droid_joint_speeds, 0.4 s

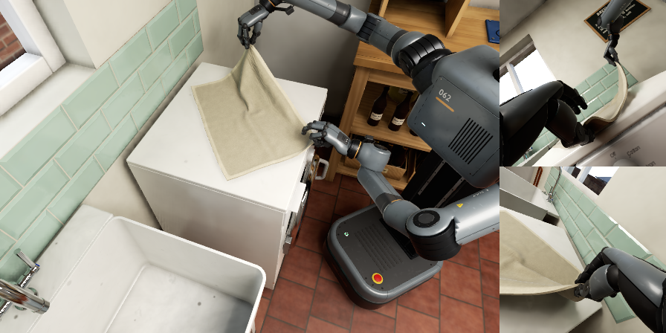R joints -29 70 54 92 92 -69 -22, 402 -686 172, 20 1 -98, 98 0 20, 0, tips 16 35 125, 24 50 125, 6 47 125, -14 43 56. L joints 70 10 -110 99 -46 -69 123, 352 -285 36, 52 -64 -56, -36 43 -83, 41, tips 17 -17 124, 26 -75 125, 6 -75 124, -13 -40 67. Torso joints 599. Camera 832 294 825, -24 -56 -80, -91 42 -2

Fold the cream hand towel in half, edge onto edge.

[0.00, 0.00, 0.00, 0.00, 0.00, 0.00, 0.00, 1.00, 0.000, 0.000, 0.000, 0.000, 0.000, 0.000, 0.000, 0.000, 0.000, 0.000, 0.000, 0.000, -0.01, -0.01, -0.01, -0.02, -0.01, 0.00, 0.01, 0.72, 0.000, -0.012, 0.000, -0.004, 0.017, 0.000, 0.000, 0.015, 0.000, 0.000, 0.000, 0.000, 0.000]
